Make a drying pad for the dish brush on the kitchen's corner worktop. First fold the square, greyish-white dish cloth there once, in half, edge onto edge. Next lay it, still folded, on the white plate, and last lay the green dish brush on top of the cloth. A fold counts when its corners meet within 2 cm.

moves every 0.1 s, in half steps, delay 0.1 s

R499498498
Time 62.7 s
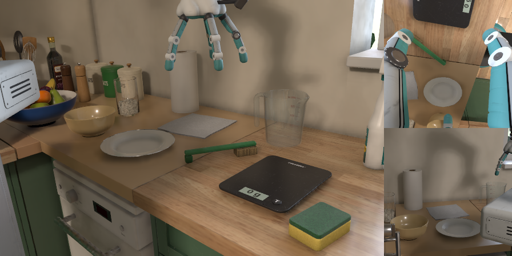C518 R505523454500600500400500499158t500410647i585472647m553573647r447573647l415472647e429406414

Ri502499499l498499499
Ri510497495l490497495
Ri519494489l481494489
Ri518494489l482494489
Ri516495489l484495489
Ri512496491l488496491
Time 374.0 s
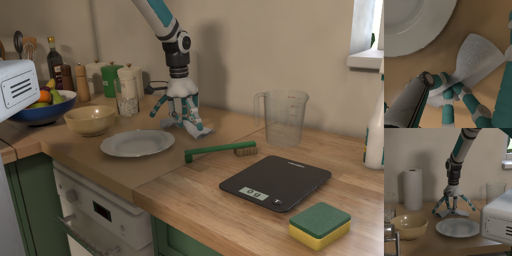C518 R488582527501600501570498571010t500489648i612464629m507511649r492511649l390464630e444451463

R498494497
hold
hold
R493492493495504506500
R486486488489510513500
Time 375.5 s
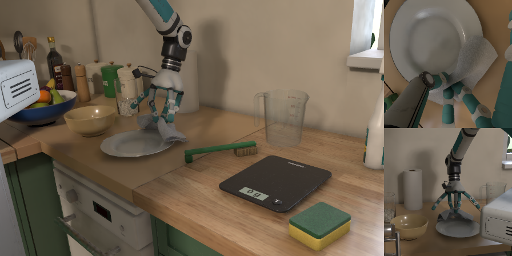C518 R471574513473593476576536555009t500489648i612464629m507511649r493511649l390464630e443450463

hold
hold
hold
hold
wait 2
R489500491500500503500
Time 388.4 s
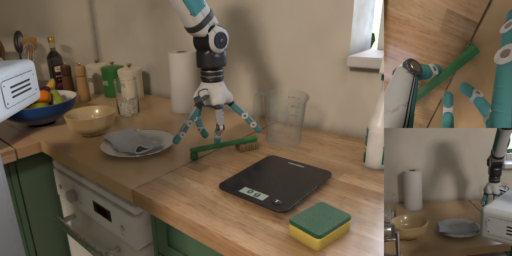C518 R513578480500600499476501597042t500471646i612464630m517523647r483523647l387464629e458439440

R537496511500496500500
R534498510500496500500
R529506509
R521516505502498499500
R510520500
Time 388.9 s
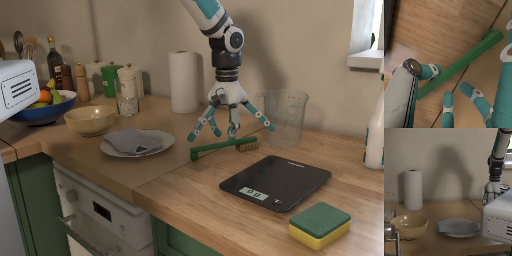C518 R521580483499600499474500596042t500471646i613463629m517523647r483523647l387464629e462446441

R502520499
R499520498
R499518498
R499510498
hold
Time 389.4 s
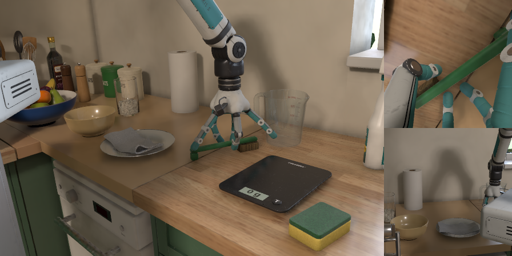C518 R522585483500600500473500596042t500471646i613463629m517523647r483523647l387464629e463449442

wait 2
Rt500503500m498497500r502497500
Rt500507500m496494500r504494500
Rt500510500m494492500r506491500
Rt500511500m493491500r507490500
Rt500511500m493490500r507490500
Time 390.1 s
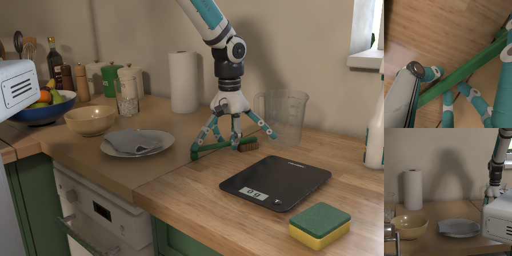C518 R522585483500600500473500596027t500479647i613463629m513518647r487517647l387464629e463449442

Rt500502499i499500501m498497499r502497499
Rt500507495i496501504m497495496r504494495l503501503
Rt500513491i494502505m494492492r507490491l506502505
Rt500515490i494502505m493490492r508488491
Rt500515492i494502505m494490494l506502505
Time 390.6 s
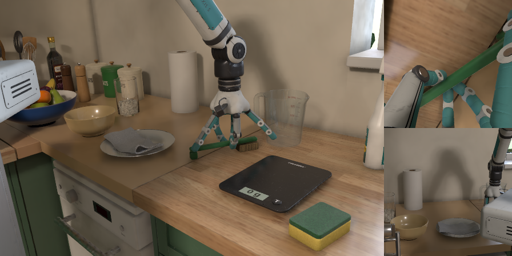C518 R522585483500600500473500596016t500484646i609465633m508512645r491513646l391465632e463449442

Ri494502505m495491495l506502505
Rt500514492i494502505r506488493l506502505
Ri494502504l506502504
Ri494502504m495490494l507502504
Rl507502504
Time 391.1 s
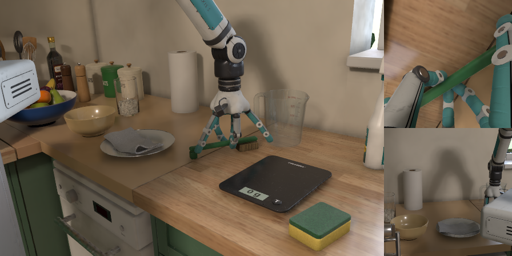C518 R522585483500600500473500596015t500484646i600467640m508513645r491513646l400468639e463449442

Ri495502503l507502504
Rl507502504
hold
Ri497501502r505488493l504501502
hold
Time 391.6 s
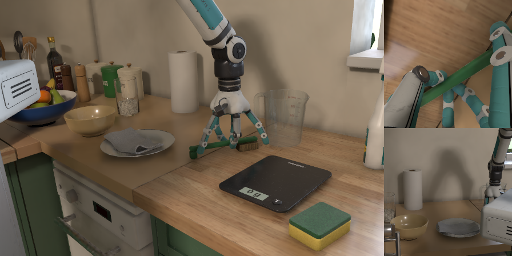C518 R522585483500600500473500596015t500484646i594470643m508512645r491513646l409471645e463449442

hold
hold
Rt500515491i500500499m496490495
hold
R498492497
R496482498i497501501r505487493
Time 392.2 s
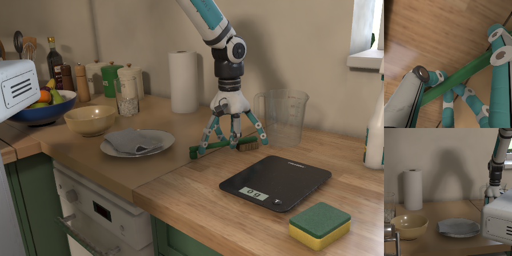C518 R522585483500600500473500596015t500484646i592470643m508512646r491513646l410471645e463449442

R494474499
R488468501
R484468502
R482474503
R487484502
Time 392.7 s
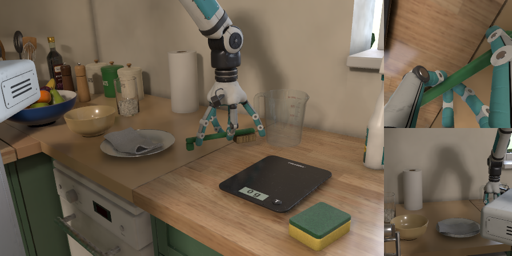C518 R519578484500600500473500596015t500484646i589471645m508512646r491513646l410471645e460443441

Rm497490495
hold
hold
R483490500500506500500
R465482503500514500500
R444472508500524500500
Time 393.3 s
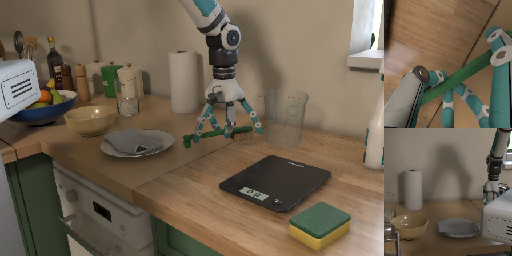C518 R517576484500600500476500597015t500484646i589471645m508512646r491513646l410471645e458440442

R431470510500532500500
R427472511500536500500
R427476511500536500500m498489495r504487493
R428482509500536500500
R431486510500536500500
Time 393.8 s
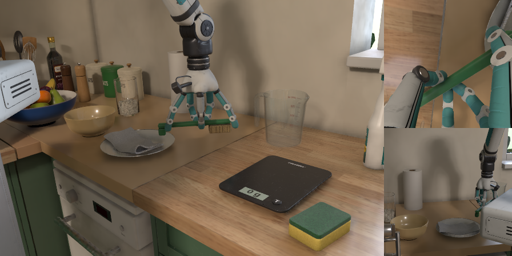C518 R499570487500600500507500600015t500484646i589471645m509512646r491513646l410471645e447430442

R433490509500536500500
R435494509501536502500
R437496508501538502500
R437498508500538500500
R435496509500536500500
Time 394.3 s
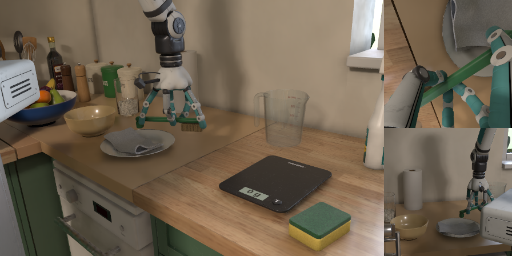C518 R481568490500600500540500591015t500484646i589471645m509512646r491513646l410471645e439425444

R435498509498536501500
R437498508501536502500
R439500507501536502500
R440508506500536500500
R447518508500532500500
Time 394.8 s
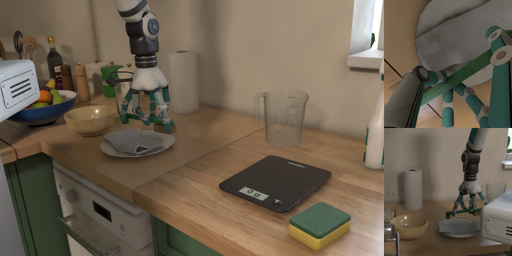C518 R464569493500600499569500573015t500484646i589471645m509512646r491513646l410471645e431422446

R463528504500520500500
R483532500501510502500
R494530499
R500524500
R500514497
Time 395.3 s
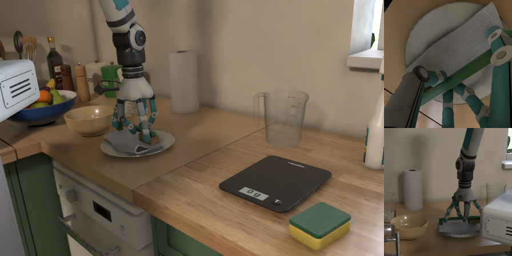C518 R458577494500600500578501563015t500484646i589471645m509512646r491513646l410471645e431426451

hold
hold
hold
R499500498t500512493m498492496r503490495
R499502498t500504498m500497499r501496499
Rt500499500m501500500r500501500
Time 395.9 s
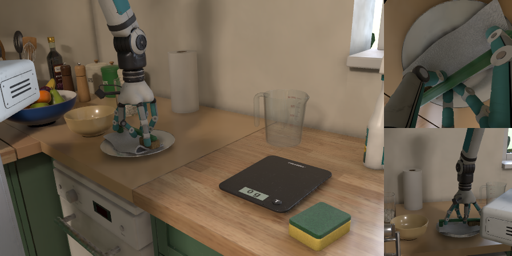C518 R458578494499600500578501563016t500484646i589471645m509512646r491513646l410471645e432427451

Rm501501500
R499498498r499501500
Rt500500499m501501500
Rt500497500m502502500r498502500
R499494498t500492500i508497496m506507500r495506499l492498496
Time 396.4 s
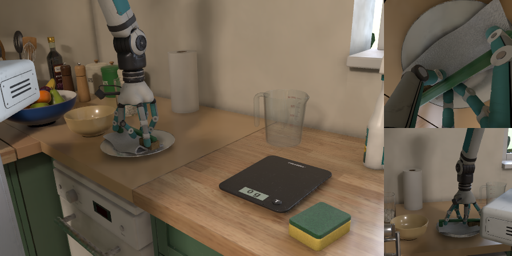C518 R458578494499600500578501563020t500482646i589471645m509514646r490515647l410471645e432427451

R500480497t500489500i513496493m508509500r493509499l487496492
R500464497t500488500i513496492m508510500r492510500l482494488
R500444500500502500500i513496491m506508501l487496491
R496430505500504500500t500496501i511496491l490496492
R491428521500514500500l494498495
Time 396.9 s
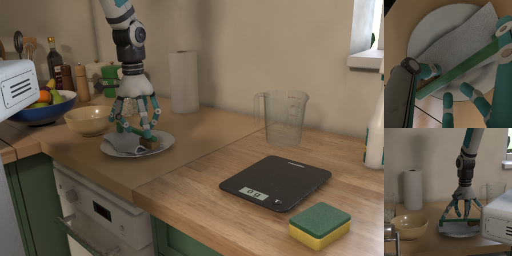C518 R458569494500600500578500562048t500468646i605466636m518525646r481525646l393465634e428420446

R485436538499524498500i506498495
R480456551499532498500l497499498
R476474559500536500500
R477486561501538502500
R478490562501538502500
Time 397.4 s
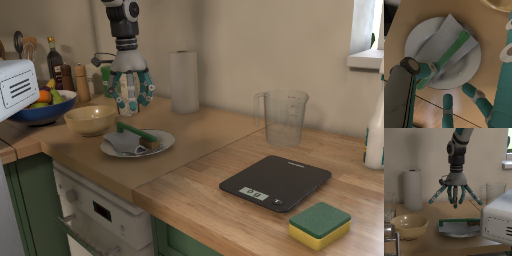C518 R453557507500600500592500540050t500467647i613463629m519527647r480526646l388464630e422419447

R477490561500538500500
R477490561500538500500l498499498
R477490561500538500500
R477490561500538500500
R477490561503538500500l499500499
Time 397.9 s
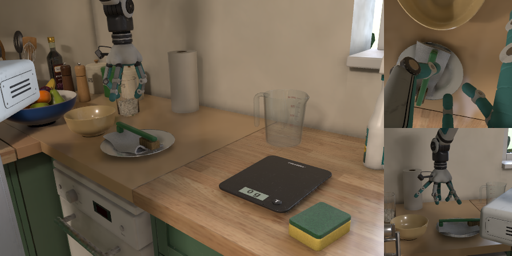C518 R447555524500600499600500505050t500467647i613463629m519527647r480526646l387463629e419424455

R477490561503538500500
R476490559500538500500
R477490561500538500500
R477492561502536499500
R479492557502536499500
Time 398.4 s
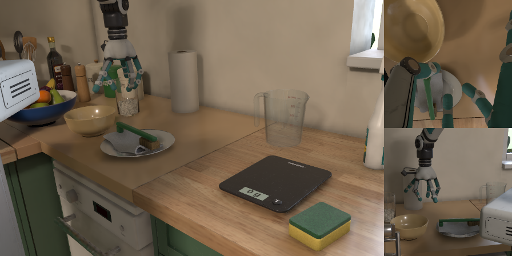C518 R440553541500600499595500470050t500467647i613463629m519527647r480526646l387463629e416431462

R482490547501530502500
R487492536501522502500
R494496519500512500500
R498498504502504499500
hold
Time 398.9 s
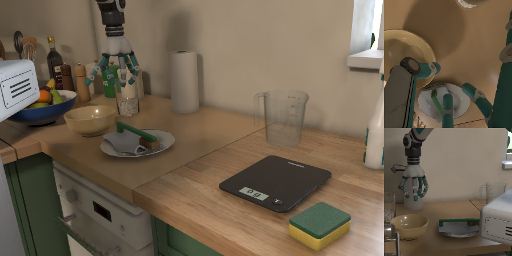C518 R436551551500600499587500450050t500467647i613463629m519527647r480526646l387463629e415435466

hold
hold
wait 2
R503498498
hold
hold
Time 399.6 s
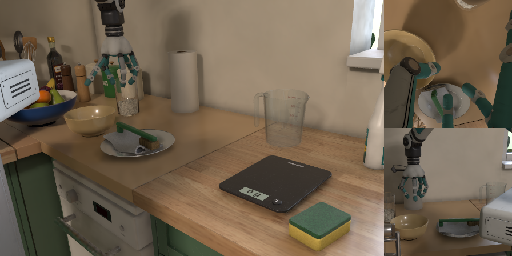C518 R437551551500600500587500451050t500467647i613463629m519527647r480526646l387463629e415435466

hold
hold
hold
hold
hold
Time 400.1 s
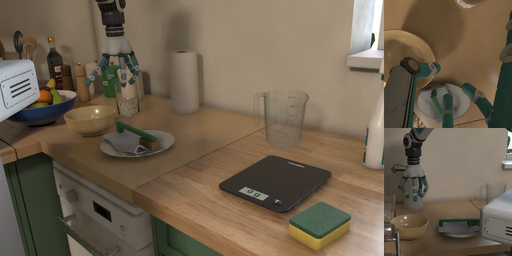C518 R437551551500600500587500451050t500467647i613463629m519527647r480526646l387463629e415435466

hold
hold
hold
hold
hold
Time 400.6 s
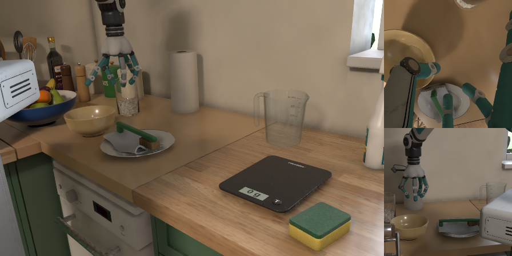C518 R437551551500600500587500451050t500467647i613463629m519527647r480526646l387463629e415435466

done
